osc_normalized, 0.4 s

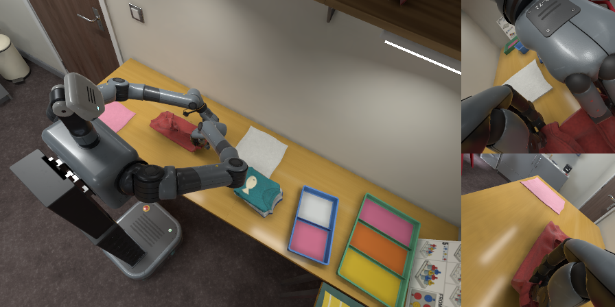R 494 -56 901, 1 -3 -100, -16 99 -3, 0, tips 16 46 120, 25 59 125, 6 59 124, -13 53 121. L 608 -39 901, 1 -5 -100, -21 98 -5, 0, tips 18 -45 120, 25 -60 125, 6 -58 124, -13 -53 121. Base. Camera -64 -559 2115, 45 24 -86, 63 -77 11

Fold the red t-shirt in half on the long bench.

[-0.041, 0.210, 0.158, -0.050, -0.007, -0.016, 1.00, 0.000, 0.000, 0.000, 0.000, 0.000, 0.000, 0.000, 0.000, 0.000, 0.000, 0.000, 0.000, -0.040, 0.199, 0.147, -0.091, -0.015, 0.003, 1.00, 0.000, 0.000, 0.000, 0.000, 0.000, 0.000, 0.000, 0.000, 0.000, 0.000, 0.000, 0.000, 0.000, 0.000, 0.000]
